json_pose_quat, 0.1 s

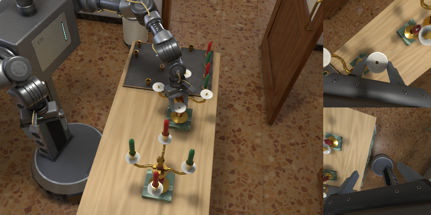R 360 -360 1239, 0 0 -100, -72 -70 0, 110. L 698 64 1075, 22 -15 -97, -61 -79 -2, 56. Base. Camera 951 -783 2200, -23 57 -79, 91 41 4
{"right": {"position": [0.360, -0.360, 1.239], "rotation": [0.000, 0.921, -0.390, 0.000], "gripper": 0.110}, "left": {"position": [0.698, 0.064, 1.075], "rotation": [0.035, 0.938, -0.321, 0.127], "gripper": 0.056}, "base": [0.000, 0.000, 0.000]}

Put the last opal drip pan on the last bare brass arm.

{"right": {"position": [0.360, -0.360, 1.240], "rotation": [0.000, 0.921, -0.389, 0.001]}, "left": {"position": [0.698, 0.064, 1.063], "rotation": [0.035, 0.937, -0.322, 0.129], "gripper": 0.044}}
